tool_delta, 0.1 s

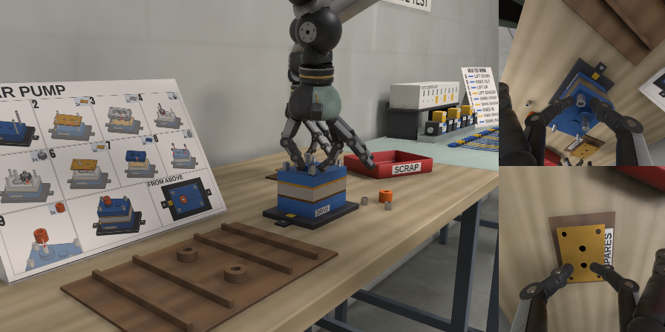R 136 218 1178, 0 100 -1, 74 0 -67, 24, tips 0 -22 145, 23 103 129, 0 20 147, -23 102 129. L 114 171 810, -1 99 14, -98 -3 18, 22, tips 0 20 145, 23 -102 129, 0 -19 146, -23 -103 129. Base. Camera 287, 0 21 98, 100 1 0

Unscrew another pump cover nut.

R500500500t500499500i500500500m500500500r500500500 L499500500500501556501t500500500i500500500m500500500r500500500 B500500500
